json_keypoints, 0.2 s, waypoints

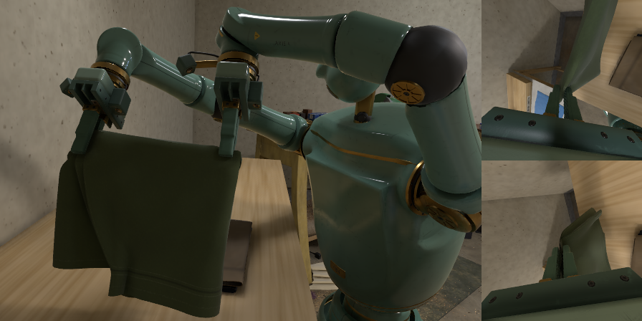R 744 27 1090, 34 58 -74, -37 -64 -67, 7. L 542 141 1106, 26 46 -85, -42 -73 -53, 9. Base. Camera 728 613 1231, -39 -88 -27, -92 39 6
{"right": {"points": [703.8, -42.4, 1178.5, 749.5, 36.1, 1098.9, 739.3, 18.5, 1080.5]}, "left": {"points": [510.4, 85.8, 1207.8, 535.7, 130.1, 1098.2, 548.2, 151.7, 1113.8]}, "base": [0.0, 0.0, 0.000]}

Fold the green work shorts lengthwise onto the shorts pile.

{"right": {"points": [703.7, -42.8, 1178.8, 749.3, 35.4, 1099.0, 739.5, 18.5, 1081.2]}, "left": {"points": [510.1, 85.5, 1208.1, 536.0, 130.9, 1099.3, 547.3, 150.4, 1113.4]}}
